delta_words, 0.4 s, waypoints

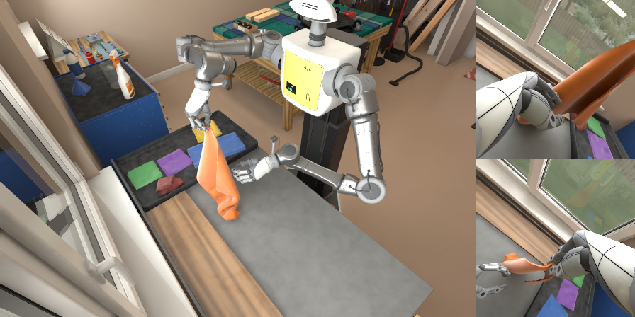R -166 649 809, 16 98 14, -73 21 -65, 0, tips 17 44 135, 26 59 137, 6 57 135, -11 51 132. L -66 871 790, -85 35 40, 43 0 91, 22, tips 15 -32 134, 25 -70 136, 6 -69 135, -11 -70 131. Base. Camera 1061, -5 72 70, 100 7 0

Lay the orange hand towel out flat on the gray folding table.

R left 1 tipaway 0t503526489i495481492m500493497r500501500 L left 80 down 20 away 46 tipaway 2 ccw 5 tipleft 4 close 1t500500500i500500500m500500501
